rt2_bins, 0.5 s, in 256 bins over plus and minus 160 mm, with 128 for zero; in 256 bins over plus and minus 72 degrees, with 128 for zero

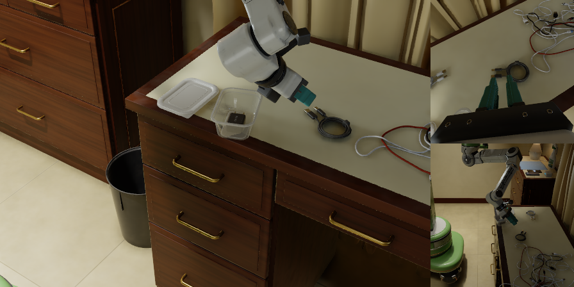R 625 -472 87, 67 -26 -69, -37 -93 0, 21. Camera -319 -884 760, 65 44 -62, 55 -83 -1

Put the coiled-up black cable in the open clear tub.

0 133 119 127 128 128 120 199
